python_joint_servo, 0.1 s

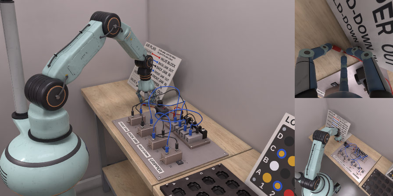R joints -16 49 85 -3 36 89, 572 162 18, 9 1 -100, 33 -94 2, 33, tips 0 -43 147, 13 8 146, -13 8 147. Torso joints 318. Camera -279 -1015 755, 53 73 -44, 81 -59 -2
arm.servo_j([-0.277, 0.857, 1.489, -0.054, 0.636, 1.548])
arm.gripper.move(0.033)
arm.move_thumb(0.000, -0.043, 0.147)
arm.move_index(0.013, 0.008, 0.146)
arm.move_middle(-0.013, 0.008, 0.147)
torso.move(0.318)

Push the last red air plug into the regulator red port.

arm.servo_j([-0.277, 0.864, 1.488, -0.055, 0.630, 1.548])
arm.move_index(0.013, 0.007, 0.146)
